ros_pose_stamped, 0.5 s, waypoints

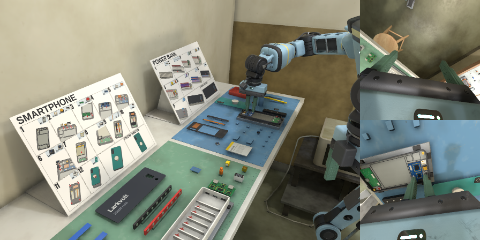R 420 -368 856, 0 -1 -100, 94 -35 0, 17. L 290 389 1041, 0 0 -100, -25 97 0, 110. Base. Camera 530 855 1418, 16 -87 -46, -98 -17 0
right_pose: {position: {x: 0.4204, y: -0.3679, z: 0.8563}, orientation: {x: 0.820, y: 0.572, z: -0.001, w: 0.003}}
right_gripper: {position: 0.0175}
left_pose: {position: {x: 0.2899, y: 0.3894, z: 1.0407}, orientation: {x: 0.128, y: -0.992, z: -0.001, w: 0.002}}
left_gripper: {position: 0.1100}
base: {forward: 0.0000, left: 0.0000, turn_left: 0.000}

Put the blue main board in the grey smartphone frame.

right_pose: {position: {x: 0.4211, y: -0.3612, z: 0.8568}, orientation: {x: 0.820, y: 0.572, z: -0.001, w: 0.003}}
right_gripper: {position: 0.0095}
left_pose: {position: {x: 0.2900, y: 0.3892, z: 1.0408}, orientation: {x: 0.129, y: -0.992, z: -0.001, w: 0.002}}
base: {forward: -0.0001, left: -0.0004, turn_left: 0.000}
